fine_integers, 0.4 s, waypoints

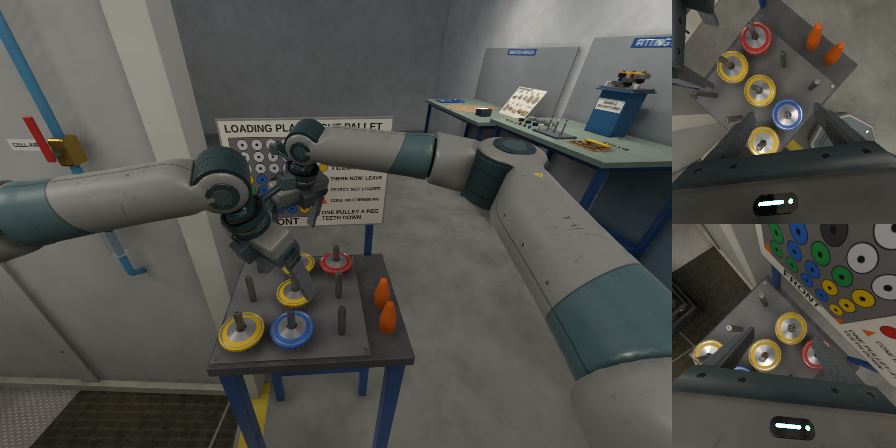R 745 -81 171, 31 14 -94, 41 -91 0, 108. L 567 -46 171, 21 -27 -94, -80 -59 0, 108. Base. Camera 143 -29 560, 82 -23 -53, -27 -96 0
74465,-8058,17060,-29551,-6290,-5256,10815,56735,-4581,17106,26368,-13313,4648,10782,0,0,0

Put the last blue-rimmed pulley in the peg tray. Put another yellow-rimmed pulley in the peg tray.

74534,-7795,17038,-29593,-6296,-5244,10815,56799,-4312,17095,26336,-13296,4669,10782,-105,-536,-151
